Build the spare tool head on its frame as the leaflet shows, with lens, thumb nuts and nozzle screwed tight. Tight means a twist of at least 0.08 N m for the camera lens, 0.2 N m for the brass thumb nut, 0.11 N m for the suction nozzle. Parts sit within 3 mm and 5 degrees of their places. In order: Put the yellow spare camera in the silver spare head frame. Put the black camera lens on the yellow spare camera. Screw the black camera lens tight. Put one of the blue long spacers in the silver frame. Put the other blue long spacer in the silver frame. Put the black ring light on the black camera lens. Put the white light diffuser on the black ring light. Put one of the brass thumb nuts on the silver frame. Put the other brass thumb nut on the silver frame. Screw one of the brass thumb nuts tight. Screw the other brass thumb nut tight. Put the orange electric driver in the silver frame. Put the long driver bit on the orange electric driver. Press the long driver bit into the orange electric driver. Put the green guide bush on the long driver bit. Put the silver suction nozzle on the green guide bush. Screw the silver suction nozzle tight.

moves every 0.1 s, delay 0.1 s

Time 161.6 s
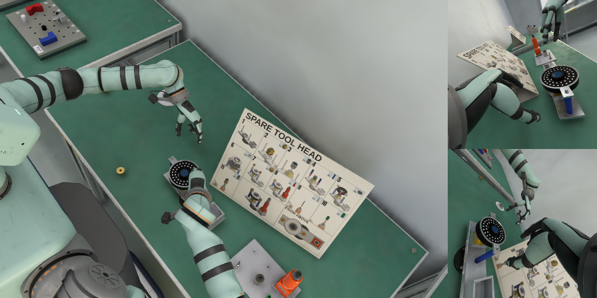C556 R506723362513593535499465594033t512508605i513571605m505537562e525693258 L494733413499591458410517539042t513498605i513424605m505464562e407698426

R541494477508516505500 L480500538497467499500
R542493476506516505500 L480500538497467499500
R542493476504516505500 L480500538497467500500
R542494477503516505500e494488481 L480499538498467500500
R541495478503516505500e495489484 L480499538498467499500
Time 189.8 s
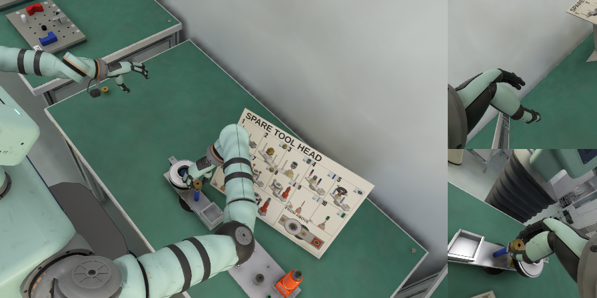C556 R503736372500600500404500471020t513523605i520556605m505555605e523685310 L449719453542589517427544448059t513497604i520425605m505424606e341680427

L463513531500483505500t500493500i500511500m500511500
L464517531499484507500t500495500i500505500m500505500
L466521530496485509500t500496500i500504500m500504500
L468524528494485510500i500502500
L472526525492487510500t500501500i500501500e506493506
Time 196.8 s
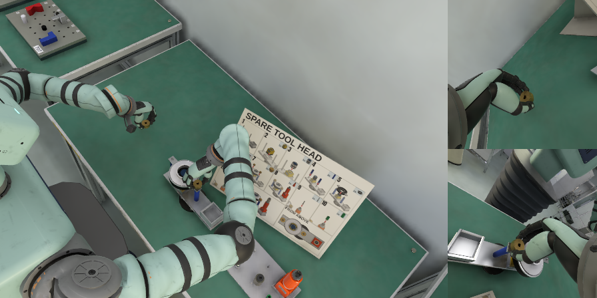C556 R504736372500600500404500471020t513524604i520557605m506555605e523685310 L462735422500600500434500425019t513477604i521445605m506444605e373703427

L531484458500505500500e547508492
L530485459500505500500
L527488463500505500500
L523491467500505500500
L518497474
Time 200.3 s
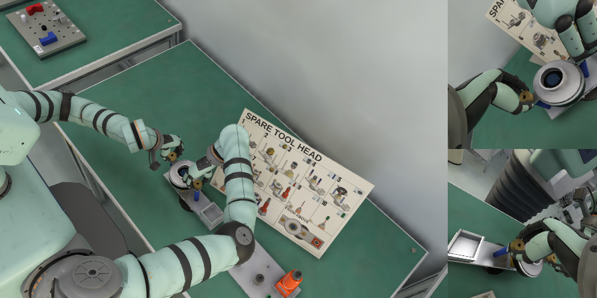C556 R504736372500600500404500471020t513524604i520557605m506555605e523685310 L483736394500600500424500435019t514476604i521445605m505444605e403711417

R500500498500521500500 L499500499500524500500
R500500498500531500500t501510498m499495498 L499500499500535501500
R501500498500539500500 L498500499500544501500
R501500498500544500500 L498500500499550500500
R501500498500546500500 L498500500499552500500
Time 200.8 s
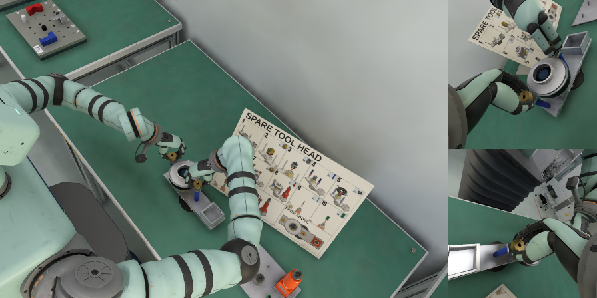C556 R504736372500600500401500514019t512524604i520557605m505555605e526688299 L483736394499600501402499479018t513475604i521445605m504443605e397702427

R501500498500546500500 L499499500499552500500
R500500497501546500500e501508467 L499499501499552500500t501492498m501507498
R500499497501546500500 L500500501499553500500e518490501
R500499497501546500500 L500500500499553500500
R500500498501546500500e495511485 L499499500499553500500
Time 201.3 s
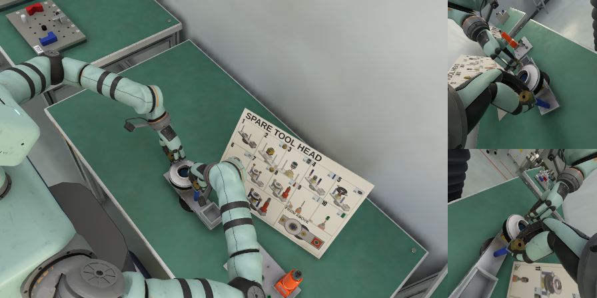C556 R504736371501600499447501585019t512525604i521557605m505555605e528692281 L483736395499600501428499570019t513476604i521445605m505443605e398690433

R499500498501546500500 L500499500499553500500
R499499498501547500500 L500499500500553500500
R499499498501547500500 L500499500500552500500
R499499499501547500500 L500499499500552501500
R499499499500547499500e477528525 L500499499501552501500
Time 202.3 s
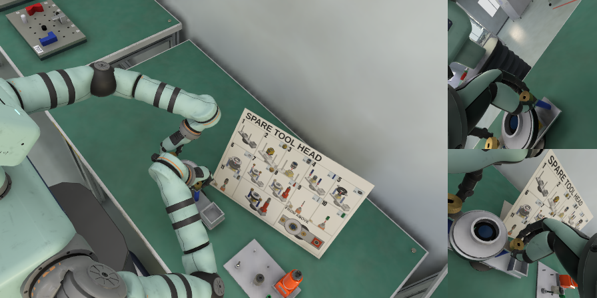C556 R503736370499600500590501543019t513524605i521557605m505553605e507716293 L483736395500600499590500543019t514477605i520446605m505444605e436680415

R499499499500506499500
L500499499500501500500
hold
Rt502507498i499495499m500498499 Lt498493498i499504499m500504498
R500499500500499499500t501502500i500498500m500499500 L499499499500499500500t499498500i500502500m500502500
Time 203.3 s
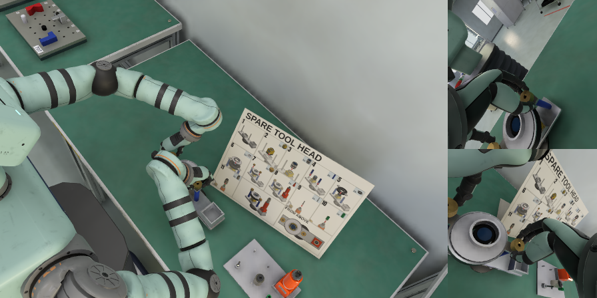C556 R503737371500600500589500545024t513522604i520559605m505556605e507716294 L483736394500600500589500545023t514479605i521443605m506442605e437678415

R500498500500459501500i500500499 L498499500500456500500t500503500i500497500
R499498500500453501500i500499500m500501500 L498499500500451500500
R499497500500451501500t500499500m500502500 L498499500500449500500t499501500
R499497499500451501500t500499500 L498499500500448500500i499499500
R499498499501452501500 L499498500500448499500e459506521
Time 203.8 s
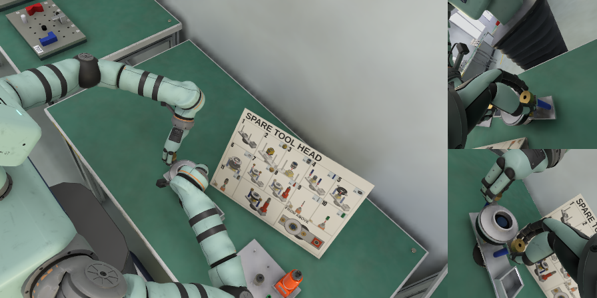C556 R504737371500600498527501596028t513519604i520560605m505559605e524700281 L483736394499600501522499598029t514482605i521440605m506440605e423683426

R500498500501452501500i500501500m500501500 L499498501499448499500
R500497500501451501500 L499499500499448499500
R500498500500451501500e504490515 L498499500500448499500t499500500
R500498501500452501500 L498499500500448499500
R499497501500452501500 L499498499500449499500
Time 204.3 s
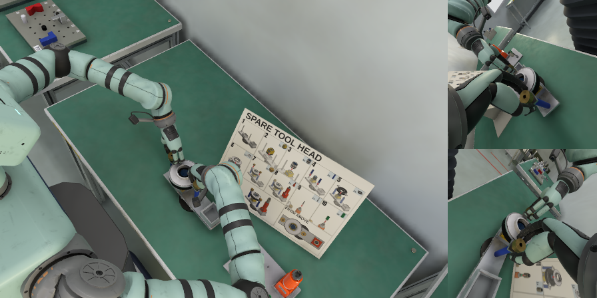C556 R504737371501600499441501580030t513519604i520561605m505560605e529689281 L483736395499600501430498572030t513482605i520439605m506440605e402684435

R499498500500451501500 L499498498500449499500e488511499
R498498499500451501500 L499499498500448499500
R498498500500451501500 L499498499500448498500
R498498500499453500500 L499498499501449499500
R498498500499459500500 L500498499501456499500
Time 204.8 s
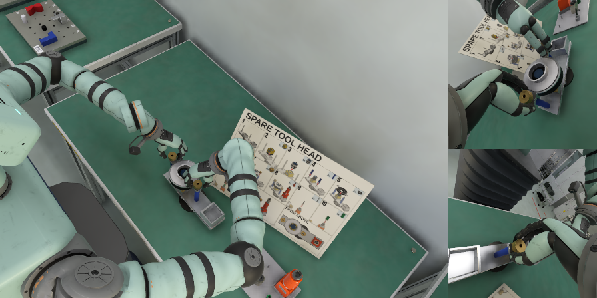C556 R504736371500600500400500502030t513519604i520561605m505560605e527686299 L483736395499600499401499483030t512482605i520439605m506440605e397690433

R499498499500469500500 L500497499502467499500
R499498499500482499500 L500498499502482500500
L500498498502494500500
L499498498501499500500
hold
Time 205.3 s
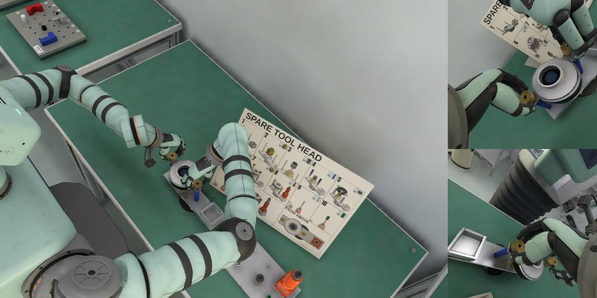C556 R504736371500600500406500465030t513519604i520561605m505560605e523683311 L483736395500600500416500445030t512482605i520439605m506440605e404697427

hold
hold
R499499499
hold
R499499499
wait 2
Rt500505500i500496500m500496500 Lt500494500i500505500m500505500
hold
Rt500505500i500496500m500496500 Lt500494500i500505500m500505500
Rt500499500i500496500m500496500 Li500506500m500506500
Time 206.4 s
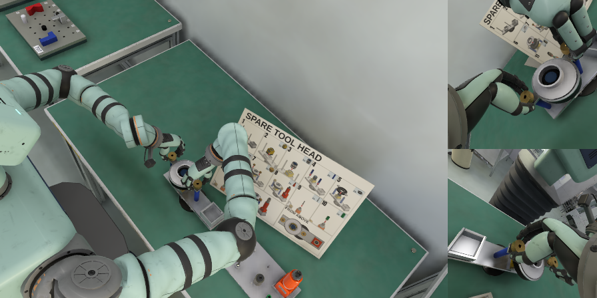C556 R503736371500600500406500465025t513521605i520558605m505558605e523683311 L483736395500600500416500445023t513479605i520442605m506443605e404697427

Rt500499500i500496500m500496500 Lt500498499i500501499m500502499
Ri500496500m500501500 Lt501493498i500503499m500503499
Rt500503500i499500500m500499500 L499499499t501489497i499504499m500504498
Rt500507498i499498499m500498499 Lt501487497i499506499m499506498
Rt501509498i499497499m500496499 Lt501488497
Rt500507498m500497499
R499498499500505500500t500507499 L500499499500506500500
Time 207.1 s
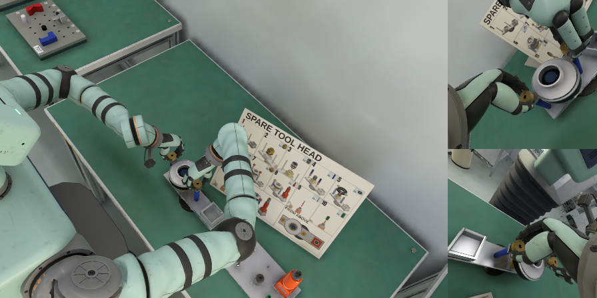C556 R504736371500600500406500465021t513522604i520555605m505556605e523683311 L483736395500600500416500445019t512477605i520445606m505445606e404697427

R499498499500515500500m500497499 L500499500500516500500
R499499500500526500500 L499499500500527500500
R499499500500536500500 L500499499500538500500
R499499499501542500500 L500499499500546500500
R499499499501545500500t502508498m500497499 L499499499499549500500
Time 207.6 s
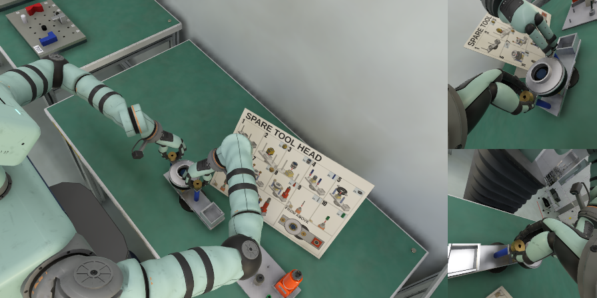C556 R503736371501600499400501509020t512522605i520555605m505555605e526686302 L483736394499600500400499490019t513477605i520445606m504445605e399692432

R499499499501546501500t502509498i499496499 L500499499499550500500
R500499499501547501500t503510498m500496499 L500499499499550500500
R500499499501547500500t502511497 L500499500499550500500
R499499499501546500500t502512497i499494498m500495498 L500499499499550500500e522504492
R499499499500546500500e499505483 L500499499499550500500
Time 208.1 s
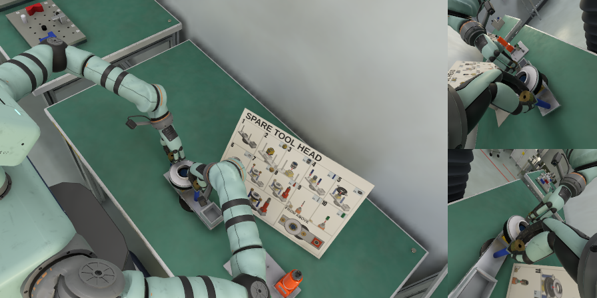C556 R503736371501600499444501583020t512523604i520555605m506555605e529688283 L483736395499600501434499575019t513477605i520445606m504445605e401680436

R499499499500546500500 L499499499499551500500
R500499499501547500500 L499499498500551500500t499488497
R500499499501547500500 L499499498500551500500
R499499499500547499500 L499499498500551501500
R500499499500547499500 L499499498501551501500
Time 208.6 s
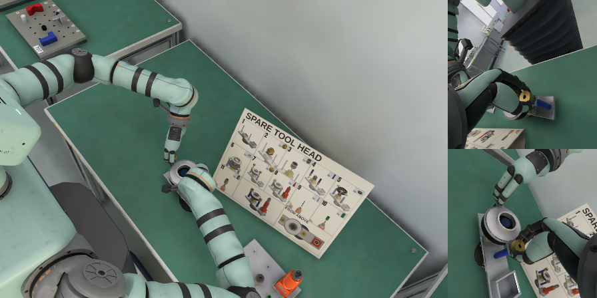C556 R503737371499600500528501596020t512523604i520555605m506555605e527694279 L483736395501600499523501597019t513477605i520445606m505446605e418682429

R500499499500548499500 L498499498501551500500
R500499499499548499500 L498499498501551500500
R499498499499542498500 L499499499501546500500
R499498499499534498500 L499499499501538500500
R500499499499523498500 L499499499502525501500t498488497m501504499
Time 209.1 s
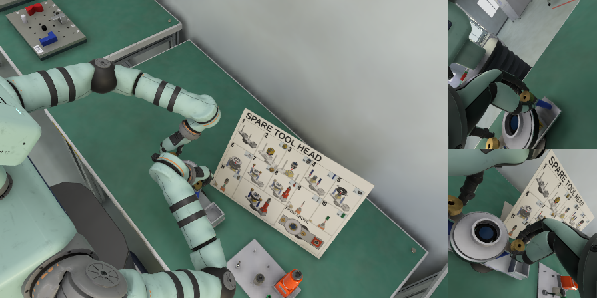C556 R504736371499600501590501543020t513523604i520555605m506555605e515708293 L483736395501600499590500543019t513477605i520445605m505446605e436678417

R500499499499510498500 L498499499502511501500
Rt502510497i500496499m499496499 L499499499501503500500
Rt502511497i500495499 L499499499
R500498499499500500500t502512497m499495499
Ri499495499
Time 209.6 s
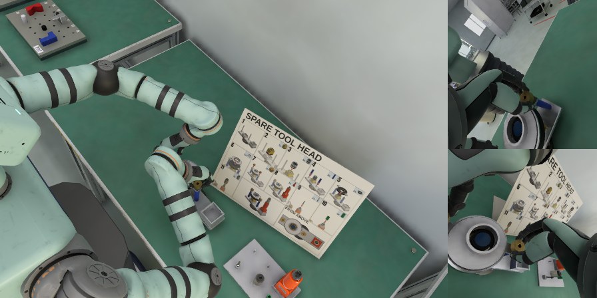C556 R504737371500600501596500529020t513522604i521554605m505554605e507714297 L483736395500600500596500528019t512478605i520446605m506446606e438677414

hold
Rt501506499i499498500m500498500 Lt500494498i500502499m500502499
R499499499500498499500t500501500i501500500m500501500 L499499499500498500500t501500500i500500501m500501500
R499499499500494499500t500499500i500501500 L499499499500494500500t500501500i500499500m500499500
R499499499500488500500t500499500i500502500m500502500 L499499499500488500500t500502500i500498500m500498500
R499498500500480500500t500498500i500502500m500503500 L500499499500479500500t500502500i500498499m500497500
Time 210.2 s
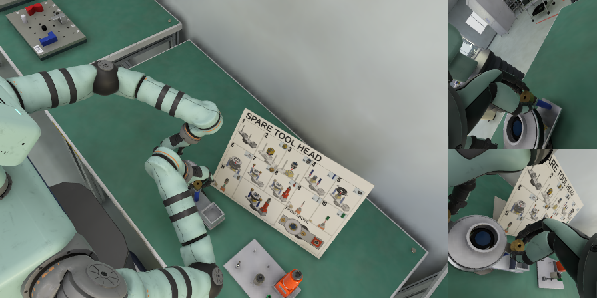C556 R504737371500600500594499533022t513521605i521555605m505555605e509713296 L483736394500600500595500532021t513479605i520445606m506445606e438677415

R499498500499470500500t500497500i500503500m500503500 L500499500500468500500t500502500i500497500m500497500
R499498499499462501500t500496500i500503500m500503500 L499499500500459500500t500503500i500495500m500495500
R499498499500455501500t500498500i500503500m500503500 L498498500500453500500t500502500i500496500
R498498500501451501500 L498498500500449500500
R498498500501450501500t500501500i499501500 L499499500500447499500
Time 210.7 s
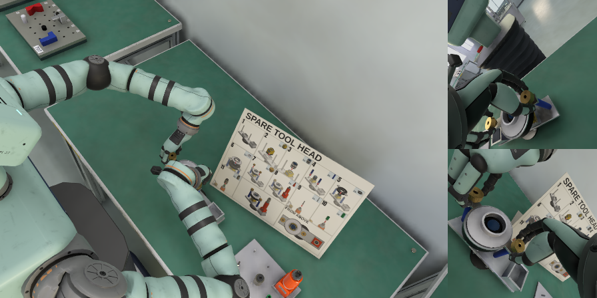C556 R504737371500600499559501580029t513517605i521559605m505559605e522701285 L483736394500600500557500582030t512482605i520440605m506440606e429680422

R499498499500450501500i499501500m501501500 L499499500500447499500e459506523
R500498499500450501500 L498498501499447499500
R500497500501450501500 L498498501499447499500m500501500
R500497501501451501500e505487512 L499499500500448499500
R500498500500451501500 L499499499500448499500t500499500
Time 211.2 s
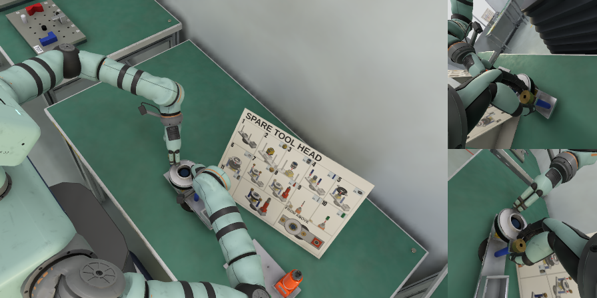C556 R503737371501600499470501595030t513518605i520561605m506560605e530686279 L483736395499600501461499592031t512483605i520439605m506439606e407682434

R499498500500450501500 L498499499499448499500
R499498500500450501500 L497499498499448499500
R498498500500450501500 L498498498500447499500
R498498500500450501500 L500498499501447499500
R498498500499450500500 L500498499501447499500
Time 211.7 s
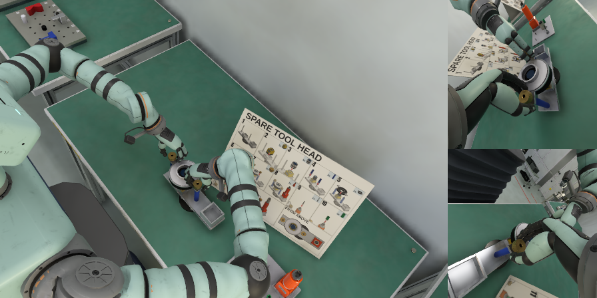C556 R504737371500600500406500533030t513518605i520561605m506560605e529685294 L483737395498600500402498518030t512482605i520439605m506440606e397683436

R498498500499454500500 L500497499501452499500
R498498499500462500500 L500497499502460499500
R499498499500475499500 L500498498502473499500
R499498499499489499500
hold
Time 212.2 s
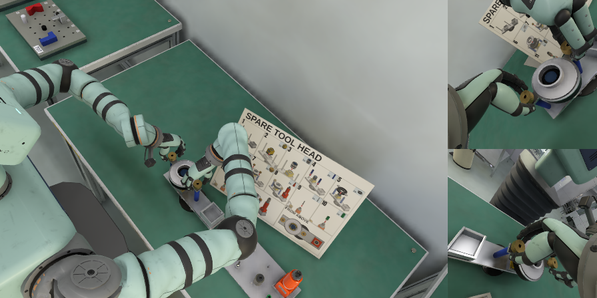C556 R504736371500600500408500461030t513518605i520561605m506560605e523681312 L483736395500600499418500443030t512482605i520439605m506440606e406694429

L499498499501500500500
R499499499500500500500
hold
Rt500506500i500495500m500495500 Lt500494500i500505500m500506500
hold
Ri500495500m500495500 Lt500494500i500505500m500506500
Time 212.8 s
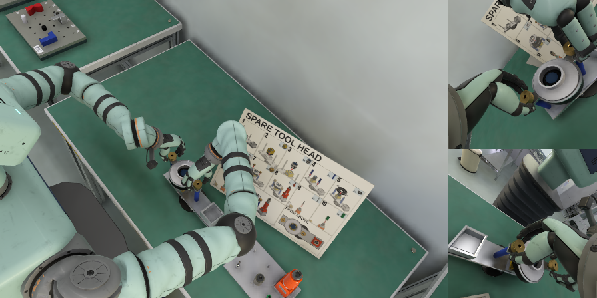C556 R503736371500600500409500458029t513519605i520560605m506560605e523681313 L483736395500600500419500441028t512481605i520440605m506441606e406694428

Rt499500500i500494500m500495500 Lt500499500i500505500m500504500
Ri500494500m500499500 Li500505500m500501499
Rt500505499i500498499m500498499 Lt500496499i500501500m500503499
Rt501510497i499498498m499497498 Lt501491498i499502499m500504498
Rt501513497i499497498m499496498 Lt501487497i499504499m499507498
R499499499500505500500t501509498i499497499 L499499499500505500500t501490498i499504499m499506498
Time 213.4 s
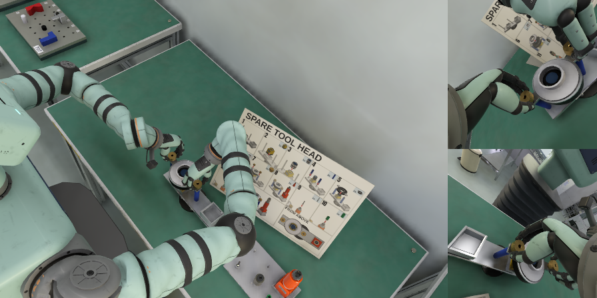C556 R503736371500600500409500458021t513522605i520555605m506555605e523681313 L483736395500600500419500441021t512478605i521444606m506444606e406694428

R499498499500515500500 L499499499500516500500
R499498499501527500500 L500499499500528500500
R498498499501537500500t501509498i499496499 L500499499500539500500t500490497
R499499499500543500500 L499499499500546500500t500489497
R499499499500546500500t501511497i500496499 L499499499499550500500t500488496i499505498
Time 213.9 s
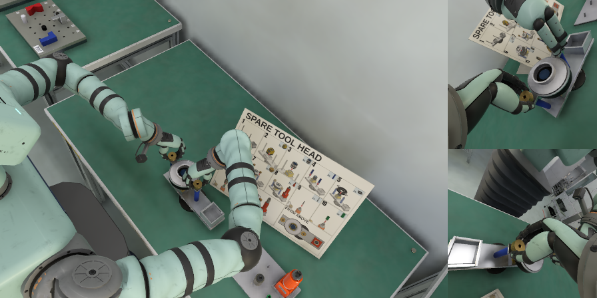C556 R503736371501600500400501495020t513522605i520555605m505555605e526683304 L483736394500600500403500477019t513477605i520445606m505445606e400689433

R499498499501547500500t502512497i500495499m500496499 L499499499499551500500t500487497m501506498
R500499499501548501500 L500499500499551500500t500488497e508481504
R500499499501548501500 L500498500499551500500
R499499499501548500500 L500498499499551500500
R499499499501548500500 L500499499499551500500
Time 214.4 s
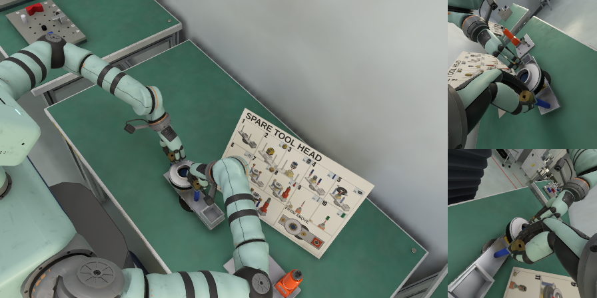C556 R504737371500600499433501575020t512523604i521555605m505555605e531685284 L483736395499600501425499566019t512477605i520445605m506445606e401678437

R499499500501547500500 L500499499499551500500
R499499500501547500500 L500498498499552500500
R499499499500548500500 L499498498500552501500
R500499500500549499500e487527514 L499499498500552501500
R500499500500549499500 L499499498500552500500
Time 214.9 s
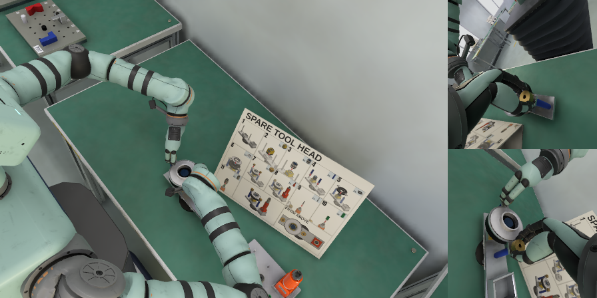C556 R503737371499600499517501599019t512523604i521555605m505555605e529690280 L483736395500600500512500599019t513477605i520445605m506445606e418680429

R500499499500549499500 L499498498501551500500
R500499499500548499500 L498498499501551500500
R500499500500543498500 L499499499501547501500
R499498500499536498500 L499499499501538501500
R499498500499524498500 L499498499501526500500
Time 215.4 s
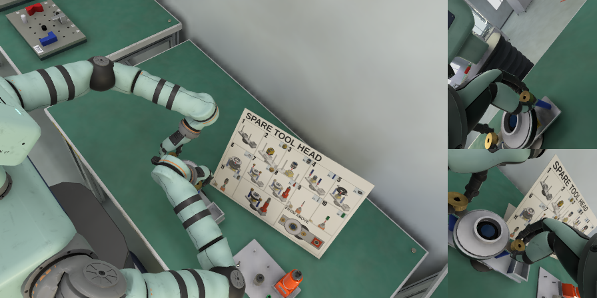C556 R504737371498600501587501549020t513522605i521555605m505554605e518704293 L483737395500600499587500549019t512478605i520445605m506446606e436677417

R500499500499510498500 L499498499501512500500
hold
hold
R500498499500499500500t501509498i499496499m500497499 L499499499500499500500t500490498i500503500m500504499
R499498499500497500500t500503500i500499500m500499500 L499499499500496500500t500497500i500501500m500501500
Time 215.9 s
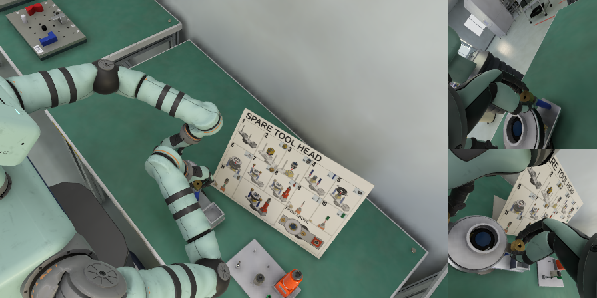C556 R504737371500600500596500530020t513522605i521554605m505554605e512709298 L483736395500600500596500527019t513478605i520445605m506446606e439676414

R499498499500491499500t500499500i500501500m500501500 L499498499500490500500t500501500i500499500m500499500
R499498499500484499500t500499500i500501500m500501500 L499499499500484500500t500501500m500499500
R499499499499475500500t500498500i500502500m500502500 L499499499500474500500t500502500i500498500m500498500
R499499499499466500500t500498500i500502500m500503500 L499499500501464500500t500502500i500497500m500498500
R499498500500458500500t500496500i500504500m500504500 L499498500500456500500t501504500i500495500m500495500
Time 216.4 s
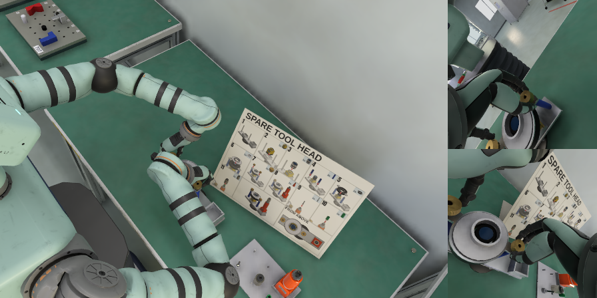C556 R504737371500600500586500551023t513520605i521557606m505556605e518704293 L483737394500600500586500551023t512480605i520444605m506444606e436677417

R499498500500452501500t500497500 L499498500500450500500m500496499
R499498500500450501500m500503500 L499499500500448500500t500502499i500498500e464507525
R499497500501450501500t500500499 L498499500499447499500t500500499
R499498499501450501500i499500500 L498498500499447499500
R500498499500450501500t500501500 L499498501499447499500
